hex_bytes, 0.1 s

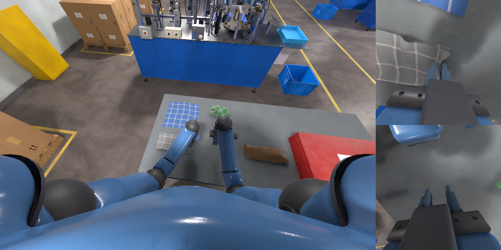R 172 725 339, 1 100 8, 13 -8 99, 36. L 22 803 354, -2 100 1, 99 2 -13, 13. Base. Head 0 58. Camera 1617, 0 85 53, 100 0 0

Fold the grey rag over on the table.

8008008008008008009D28017F38007FB7F9803E61800800800800800
